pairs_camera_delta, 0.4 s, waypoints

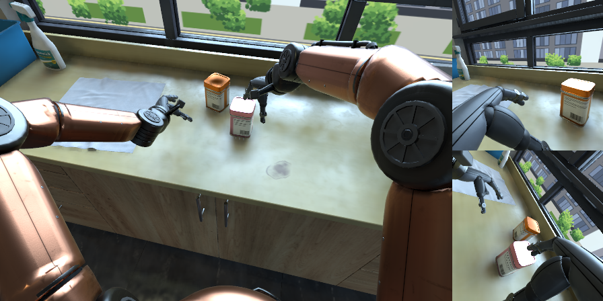R 78 -117 679, -9 65 75, -35 -73 59, 81, tips 12 -10 103, 20 90 104, 5 89 105, -8 34 55. L -141 -133 791, 55 3 83, 56 72 -41, 81, tips 13 11 103, 20 -89 104, 5 -89 105, -8 -34 55. Camera 1483, 0 -65 -76

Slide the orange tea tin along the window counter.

R: position x=+6 y=+18 z=-16 rotation rx=+0.3 ry=-3.5 rz=-5.6 thumb thumb_x=+0 thumb_y=+0 thumb_z=+0 index index_x=+0 index_y=+0 index_z=+0 middle middle_x=+0 middle_y=+0 middle_z=+0 ring ring_x=+0 ring_y=+0 ring_z=+0 | L: position x=+61 y=-37 z=+103 rotation rx=+8.2 ry=+3.6 rz=-26.8 thumb thumb_x=+0 thumb_y=+0 thumb_z=+0 index index_x=+0 index_y=+0 index_z=+0 middle middle_x=+0 middle_y=+0 middle_z=+0 ring ring_x=+0 ring_y=+0 ring_z=+0
